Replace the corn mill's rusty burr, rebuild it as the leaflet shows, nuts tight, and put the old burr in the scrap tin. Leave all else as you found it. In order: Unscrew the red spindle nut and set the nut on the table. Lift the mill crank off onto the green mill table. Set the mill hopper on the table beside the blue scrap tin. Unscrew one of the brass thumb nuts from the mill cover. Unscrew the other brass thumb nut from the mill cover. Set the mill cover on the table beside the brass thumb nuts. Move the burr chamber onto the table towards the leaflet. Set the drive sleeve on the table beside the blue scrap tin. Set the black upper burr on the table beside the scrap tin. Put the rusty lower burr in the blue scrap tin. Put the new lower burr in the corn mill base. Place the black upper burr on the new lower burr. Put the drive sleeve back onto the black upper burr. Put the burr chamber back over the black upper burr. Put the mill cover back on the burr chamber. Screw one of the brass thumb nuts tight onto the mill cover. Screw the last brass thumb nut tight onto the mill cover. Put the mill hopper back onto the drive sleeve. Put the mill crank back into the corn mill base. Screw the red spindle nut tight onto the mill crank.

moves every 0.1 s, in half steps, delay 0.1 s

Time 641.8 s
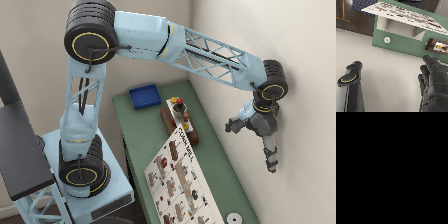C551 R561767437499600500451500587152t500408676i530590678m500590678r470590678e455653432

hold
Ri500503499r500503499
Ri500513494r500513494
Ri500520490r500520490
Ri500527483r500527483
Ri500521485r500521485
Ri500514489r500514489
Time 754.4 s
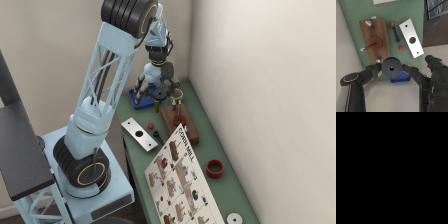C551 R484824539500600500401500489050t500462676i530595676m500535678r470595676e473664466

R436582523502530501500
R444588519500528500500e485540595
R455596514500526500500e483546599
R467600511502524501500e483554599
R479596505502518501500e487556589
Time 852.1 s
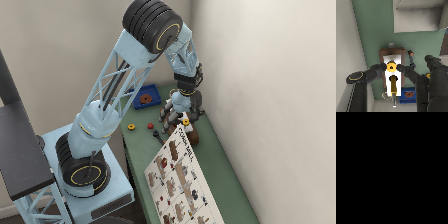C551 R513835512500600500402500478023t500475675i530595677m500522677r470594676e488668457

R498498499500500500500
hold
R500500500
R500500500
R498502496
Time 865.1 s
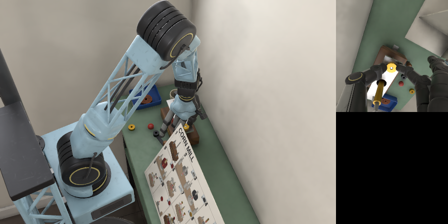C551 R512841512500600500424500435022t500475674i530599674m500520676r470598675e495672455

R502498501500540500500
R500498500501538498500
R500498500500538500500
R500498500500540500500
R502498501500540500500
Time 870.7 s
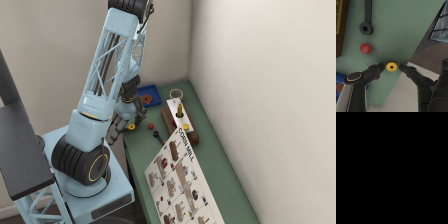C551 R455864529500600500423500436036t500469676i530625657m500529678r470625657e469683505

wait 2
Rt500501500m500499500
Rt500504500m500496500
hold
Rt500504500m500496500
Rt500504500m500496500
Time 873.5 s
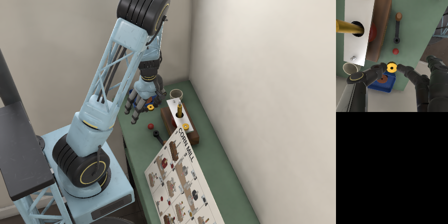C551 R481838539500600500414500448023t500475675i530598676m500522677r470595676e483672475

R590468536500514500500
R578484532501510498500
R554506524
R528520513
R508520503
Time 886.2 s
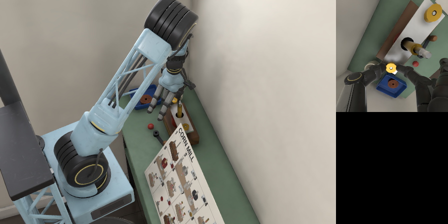C551 R500841547500600500436500423024t500473674i530620661m500520676r470616664e498681475

Rt500529487i500492506m500454473r500496503
Rt500530487i500492505m500453472r500496503
Ri500492505r500497502
Ri500492505r500498501
Ri500492505
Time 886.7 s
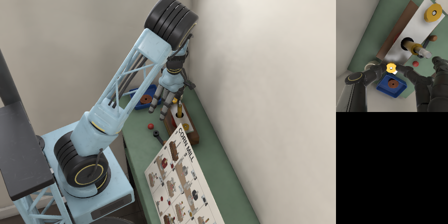C551 R500841547500600500436500424022t500474674i530607669m500520676r470609670e498681475

R502498501500506500500i500492504r500498501
R502498501500520500500i500491504r500495503
R502498501501532498500
R502498501501538498500
R502498501500540500500i500498501r500497501
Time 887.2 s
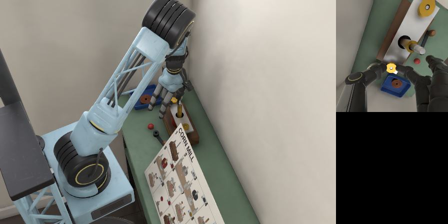C551 R500841547500600500425500434022t500474674i530596675m500519676r470604672e497680476

R503500502500540500500
R503498502500540500500r500497501
R502498501500542500500m500452471r500495502
R503498502502538501500
R503498502501528498500r500495502
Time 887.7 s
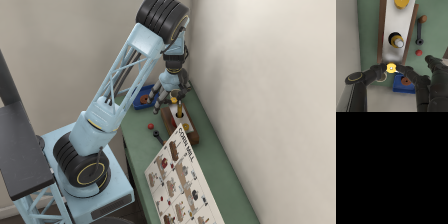C551 R500841547500600500406499466022t500475674i530594676m500520676r470598675e492679479

R503500502501520498500
R503500502500516500500
R503500502500516500500
R500500500500500500500
hold
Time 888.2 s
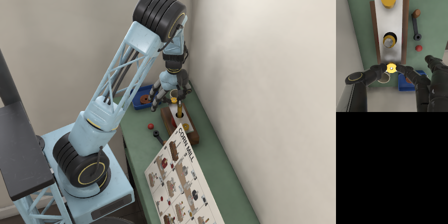C551 R500841547500600500403500475022t500475674i530594676m500520676r470595676e490678480

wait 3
Rt500526489m500456475
Rt500512496m500478491
Rt500499500m500499500
Rm500501500
hold
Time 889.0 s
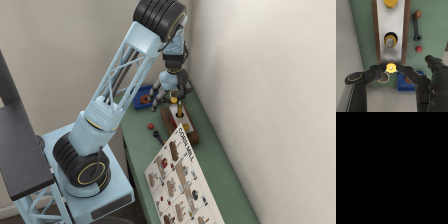C551 R500840547500600500404500474025t500473674i530594676m500521677r470595676e491678480

Rt500499500
Rt500498500i500502499m500501500r500502499
Rt500497500
Rm500501500
Rt500499500
Rt500501500
R502486501t500497500i500507497m500505500r500507497
R500466503t500492501i500514492m500511501r500515492
R503464520500498500500t500488501i500517490m500514501r500516490
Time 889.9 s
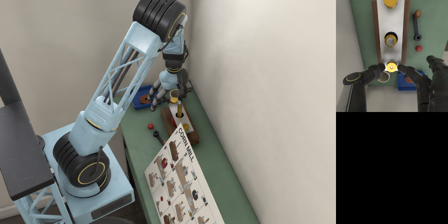C551 R500838547500600500403500474037t500468675i530602672m500528677r470603672e490677478

R508480543500496500500t500487501i500515490m500514500r500516489
R511512567500494500500t500487501i500511493m500513500r500513490
R513540581500494500500t500492500i500508494
R508556577500494500500t500496500i500507495r500506495
R505560568i500506495r500504497
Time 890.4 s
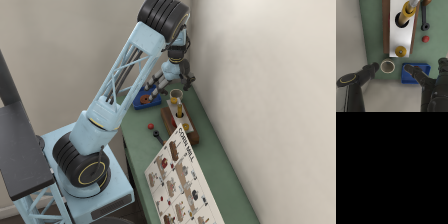C551 R503842563499600499405499470069t500453676i530621660m500545678r470622659e495686488

R502550546501496498500
R501538523
R501522508
hold
R500500500
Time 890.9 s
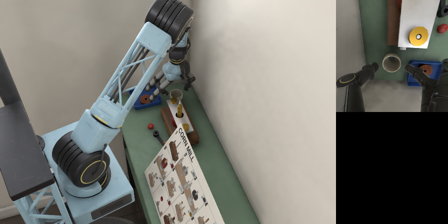C551 R503850570500600499405500468069t500453676i530625657m500545678r470625657e497693495

hold
hold
R500512500
R500530500
R500538500
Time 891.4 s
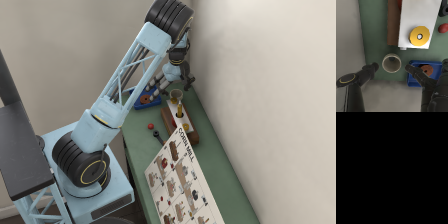C551 R503852570500600500405500468069t500453676i530625657m500545678r470625657e497693496

R500534500
R500520497
hold
hold
R500500500t500501500m500499500
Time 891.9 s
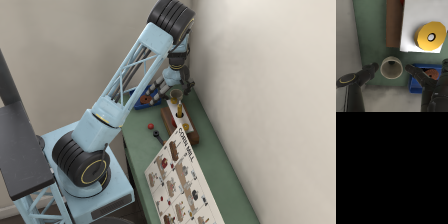C551 R503858570500600500405500468069t500453676i530625657m500545678r470625657e498697499

Rt500504500m500496500
Rt500505500m500495500
Rt500505500m500495500
Rt500505500m500495500
Rt500505500m500495500
Rt500505500m500495500
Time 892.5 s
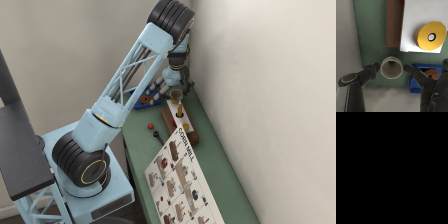C551 R503858570500600500405500468058t500458676i530625657m500539678r470625657e498697499

Rt500501500m500499500
Rt500505499i500497503m500491498r500497503
Rt500511498i500493506m500482496r500493506
Rt500515497i500493506m500477494r500493506
Ri500492506r500492506
Rt500516496i500492506m500477494r500492506
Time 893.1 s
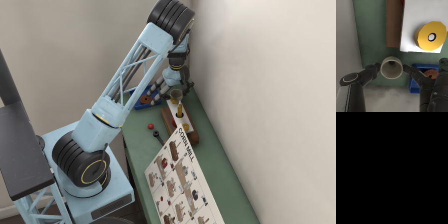C551 R503858570500600500405500468052t500460676i530619662m500536678r470619662e498697499

Ri500492506r500492506
Ri500492505r500492505
R500498500i500492505r500492505
R500482500i500492505r500492505
R501458498i500492505r500492505
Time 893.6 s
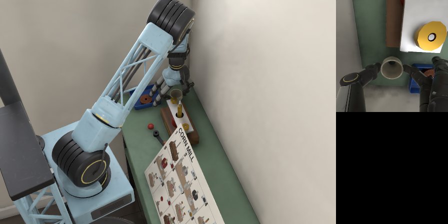C551 R503858570500600500405500468052t500461676i530607670m500536678r470607670e498697499

R501428491
R503406482
R505396469
R504398456
R505402445
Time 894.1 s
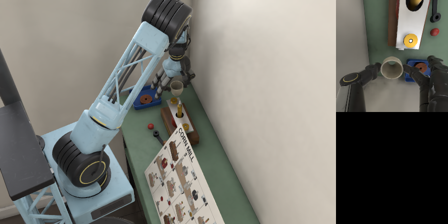C551 R504837565501600500405501468052t500461676i530599675m500536678r470599675e493682484

R506408437
R509412430
R508418424499502502500
R507424419e447444420
R506432413
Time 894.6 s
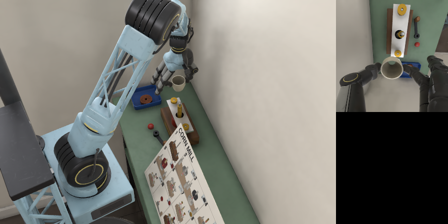C551 R505814548501600501405501469052t500461676i530599675m500536678r470599675e482666462

R507452416
R506478423
R506516445
R502550470
R501560488
